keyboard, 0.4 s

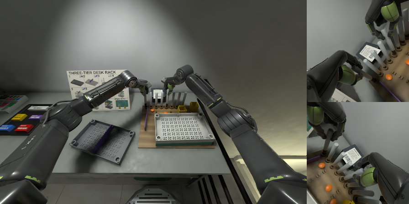R 101 434 554, 1 100 0, -38 0 92, 7, tips 16 37 123, 24 57 125, 6 60 124, -9 40 61, -21 40 55. L -58 436 553, 6 99 13, -39 14 -91, 9, tips 15 -35 124, 24 -58 126, 6 -59 125, -10 -40 62, -21 -39 56. Base. Head 0 43. Camera 595, 0 68 73, 100 0 0

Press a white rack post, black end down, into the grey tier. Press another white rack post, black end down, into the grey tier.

R> d7 r57 s7 q1 x7 thumb -2 -7 3 index 0 3 1 middle 0 3 2 ring 0 1 -4 little 0 1 -2 L> a7 r58 s21 e4 x9 thumb 0 3 0 index 0 -1 0 middle 0 -2 1 ring 0 -1 -4 little -1 0 -2
